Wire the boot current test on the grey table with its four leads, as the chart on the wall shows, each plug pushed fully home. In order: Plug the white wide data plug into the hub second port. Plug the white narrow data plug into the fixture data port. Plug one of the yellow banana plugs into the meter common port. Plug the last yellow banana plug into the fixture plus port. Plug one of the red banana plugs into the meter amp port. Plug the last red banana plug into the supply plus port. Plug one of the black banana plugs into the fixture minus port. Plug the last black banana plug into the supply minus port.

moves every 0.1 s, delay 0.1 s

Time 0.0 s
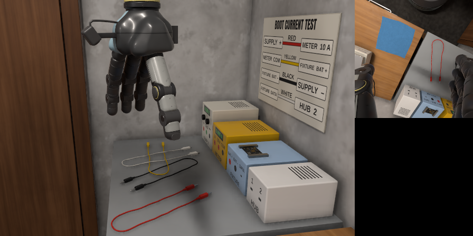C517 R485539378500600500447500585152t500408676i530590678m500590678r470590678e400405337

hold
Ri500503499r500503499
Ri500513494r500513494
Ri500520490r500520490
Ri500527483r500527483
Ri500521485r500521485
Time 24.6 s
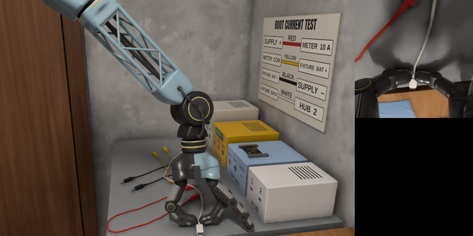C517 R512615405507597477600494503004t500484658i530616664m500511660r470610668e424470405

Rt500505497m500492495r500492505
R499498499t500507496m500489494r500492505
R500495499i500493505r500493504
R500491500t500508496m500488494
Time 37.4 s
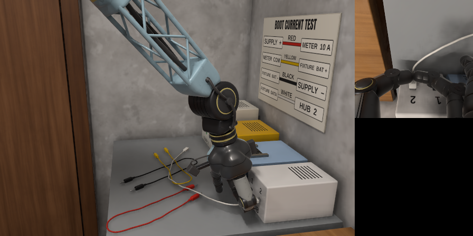C517 R539605411529595508479498598000t500487658i530596676m500508661r470604673e442464365

R506499502
R506499501
R505499501
hold
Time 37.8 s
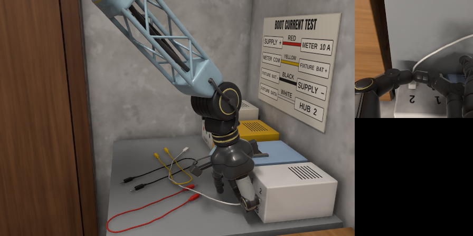C517 R540605412529595508478498598000t500487658i530595676m500508661r470602674e442465365

hold
hold
R504499500
hold
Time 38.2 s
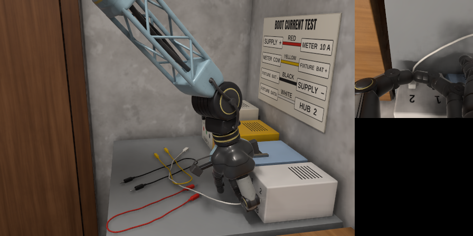C517 R540605412529595508478498598000t500487658i530595676m500508661r470602674e442465365

hold
R505499501
hold
hold
hold
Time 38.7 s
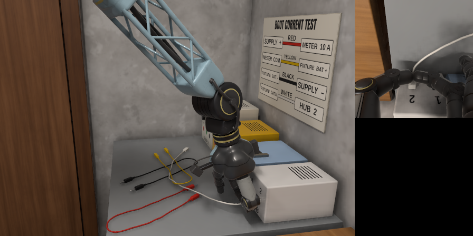C517 R541605412529595508478498598000t500487658i530595676m500508661r470602674e442465365

hold
R503498500t500512492i500501499m500481487r500509494
R502498500t500505496i500512493m500491493
Rt500496499i500521487m500505498r500515490
R501498500t500492500i500521487m500511500r500521484
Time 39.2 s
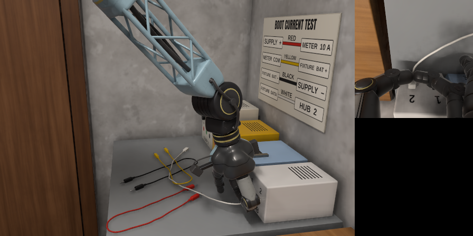C517 R541605412529595508478498598000t500487658i530602673m500508660r470607671e442465365

R496492504t500491501i500515490m500511500r500517486
R489487511t500492501i500510493
R484487525t500497500i500507494m500502500
R484492538
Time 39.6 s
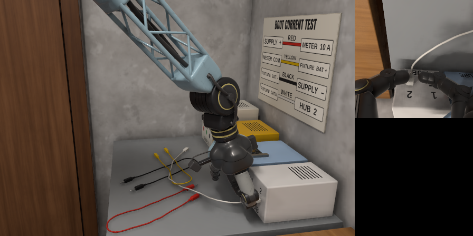C517 R538601415529595509478498598017t500478658i530622659m500519660r470621660e439462368

R484499549500500501500t500501500i500502498r500505496
R483503553500499501500
R483504554500494501500r500503497
R483503554500490501500
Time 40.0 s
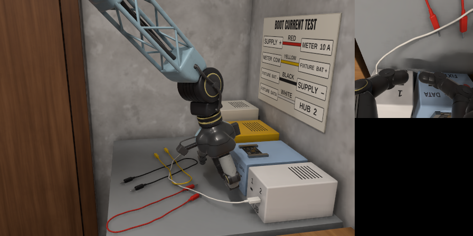C517 R532601433528595509477498597017t500479658i530625657m500519660r470624658e436464377

R483504553500487501500
R482504554500485502500
R483502554501483502500
R483502553501483502500
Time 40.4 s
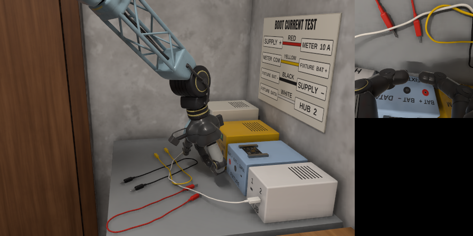C517 R524602457524596513460498592016t500479658i530625657m500519660r470625657e437469385

R483502553500483502500
R482503554500482502500
R482503552500482502500
R482503552500482502500
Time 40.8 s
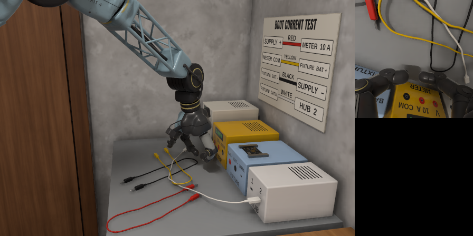C517 R516604483516597519435496576016t500479658i530625657m500519660r470625657e440481394

R482502553500483502500
R483502552500483502500
R484501547500485502500
R485502541500488501500
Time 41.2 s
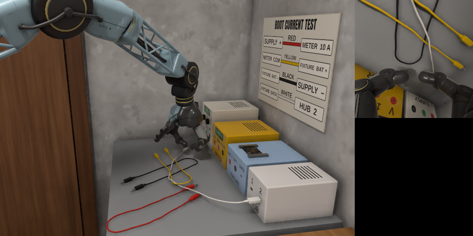C517 R508604505507598521418494556016t500479658i530625657m500519660r470625657e441496405

R489503532500493500500
R493504522
R497502511501500500500
hold
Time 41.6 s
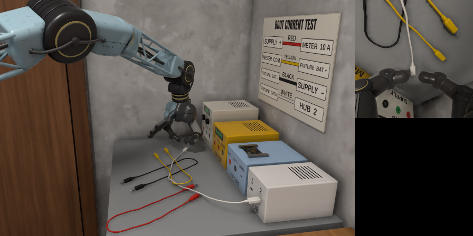C517 R504606518505598520413494549016t500479658i530625657m500519660r470625657e439504412

hold
hold
R501508499500501500500
R502515498500502500500
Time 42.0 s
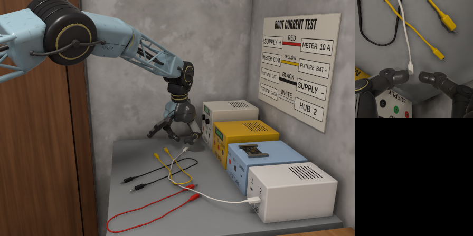C517 R504606518505598521413494549016t500479658i530625657m500519660r470625657e439504412

R502518498500502500500
R502516499
R501513499
R500510500
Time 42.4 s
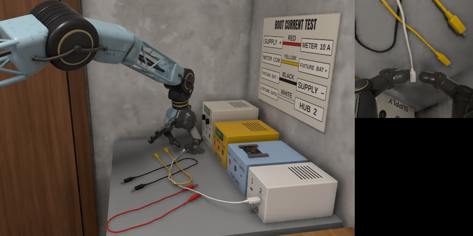C517 R505613517505598521414494551016t500479658i530625657m500519660r470625657e440508413

R500504500
hold
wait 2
R500500499t500503500m500497500
R500501500t500505500m500496500
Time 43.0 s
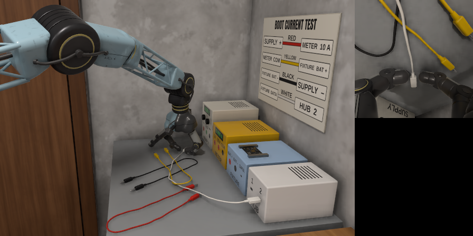C517 R505615517505598521414494551016t500479658i530625657m500518660r470625657e440508413

Rm500496500
Rt500504500m500495500
Rt500503500m500496500
Rt500503500m500495500
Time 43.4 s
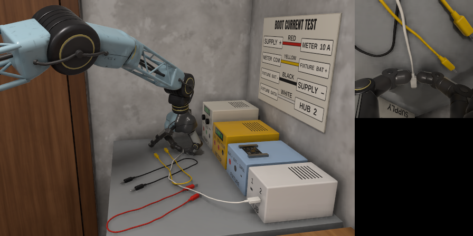C517 R505615517505598521414494551006t500484658i530625657m500513660r470625657e440509413

Rt500504500m500495500
Rt500504500m500495500
Rt500504500
Rt500501499i500499501m500497498r500499501
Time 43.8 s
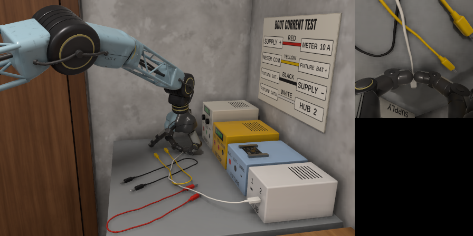C517 R505615517505598521414494551000t500487659i530625657m500509661r470625657e440509413

Rt500503497i500493506m500493495r500493506
Rt500504496m500490493
Ri500492506r500492506
Rt500506497i500492506m500490494r500492506
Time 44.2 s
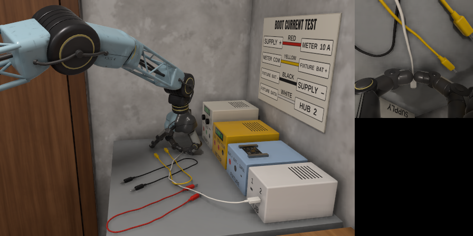C517 R505616517505598521414494551000t500487658i530619662m500509660r470619662e440509413

Rt500504498i500492506m500493496r500492506
R500497499i500492505r500492505
R500494500t500505497i500492505m500492495r500492505
R500490500i500492505m500490495r500492505
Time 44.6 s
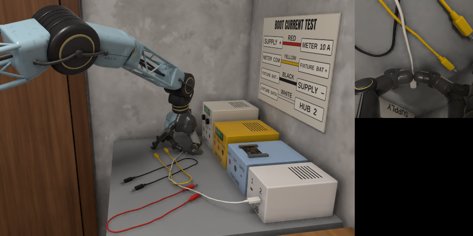C517 R505615517505598521414493551000t500486658i530613666m500509660r470610668e440508413

R500488500i500492505r500492505
R500486500t500504498i500492505m500494496r500492504
R500486500i500492504r500494503
R499491500i500493503r500495502
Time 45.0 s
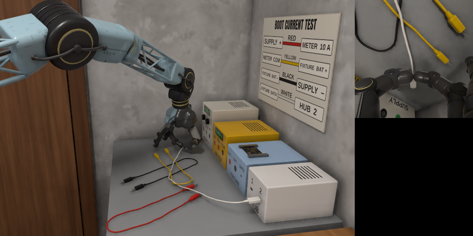C517 R505609517505598521414494551000t500486658i530602673m500509660r470599674e439505412

Ri500495502
hold
hold
hold
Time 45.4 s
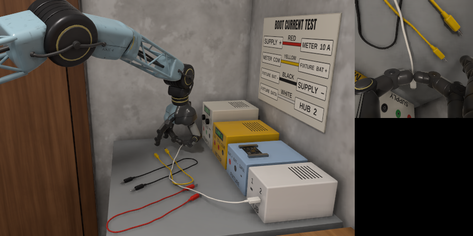C517 R505608517505598521414494551000t500486658i530596675m500509660r470596676e439504412

R502493489500503500500
R503487477500507499500
R505483464500510499500m500493496
R507485455499512499500t500505497m500492495
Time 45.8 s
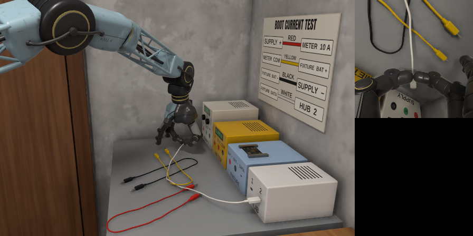C517 R506604509508598520419495559000t500486658i530596676m500509660r470596676e439494406

R512488448499513499500m500490495r500499500
R514489445499514500500t500506497i500499501m500489494
R515492444499515500500t500507496m500488493
R517495444499516499500t500508495m500487492
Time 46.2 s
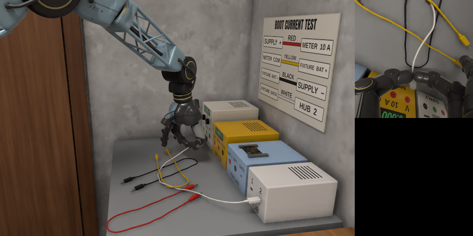C517 R511599485514598517433496575000t500486658i530595676m500509660r470595676e438478394

R517497445499517499500
R519499447498518499500
R519503448498519499500
R519506449498520499500
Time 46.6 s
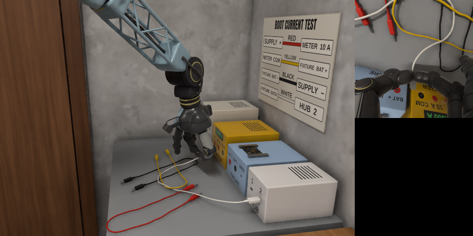C517 R519599462520597512456498590000t500486658i530595676m500509660r470595676e436469386

R518508451498520499500
R516509458498519499500
R514508471498514499500
R512506483499509499500
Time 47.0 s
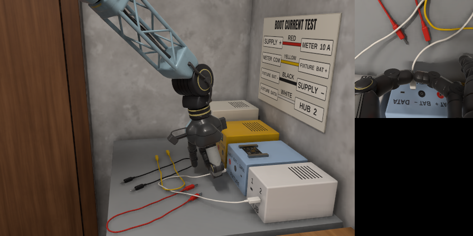C517 R526603444523597504481500598000t500486658i530595676m500509660r470595676e436468385

R507504492499505500500
hold
Rt500507496m500489493r500500501
Rt500505497i500499500m500493495r500499501
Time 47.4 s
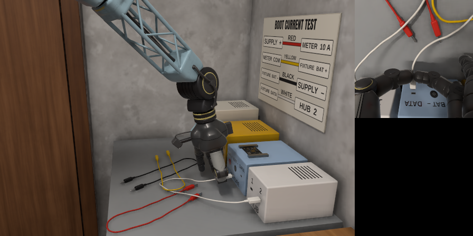C517 R528604442523597502486501599000t500486658i530595676m500509660r470595676e436469385

R500500500t500504498m500494497
R502501501499500501500r500499500
R504501501498500502500i500501499r500501500
R506501501498500503500m500494496
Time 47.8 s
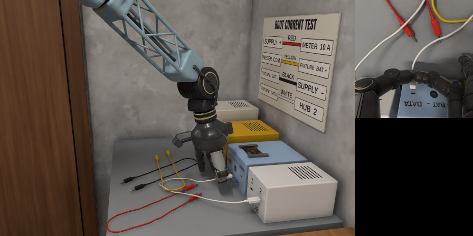C517 R529604442522598501486502599000t500486658i530594677m500509660r470594677e437470386

R506500501
R505501501499499502500
R505500502
R506499501
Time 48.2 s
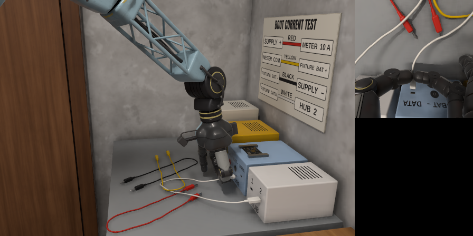C517 R531604443519598499485503599000t500486659i530595676m500509660r470595676e440474386

R504499501
R503500501
R503500501
R503500500
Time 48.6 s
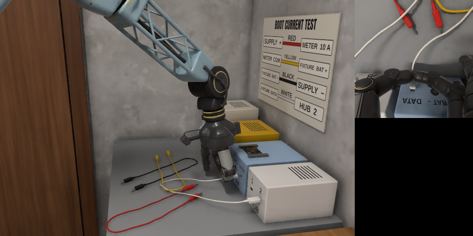C517 R533604443519598500485503599000t500486659i530595676m500509660r470595676e440475386

R502500500
R501500500
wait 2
R501499500t500505497i500501500m500492496r500501499
R502499500500499500500t500506496m500491494r500500499
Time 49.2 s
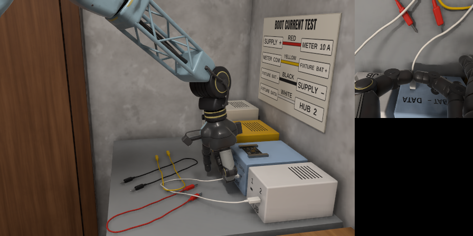C517 R534604443519598500485503599000t500486659i530595676m500509660r470595676e441476386

R502499500500498500500
R504499500500498500500t500508495m500489493
R505499501500498500500t500509494i500499500m500487492
R507499501t500510494m500485491r500500501
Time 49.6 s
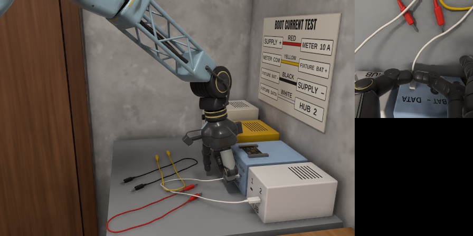C517 R534604443518598500482504598000t500486659i530596676m500509660r470595676e442476386

Rt500512492m500483489
Rt500513492m500481488
R507498500t500514491m500480487r500499500
Ri500500501
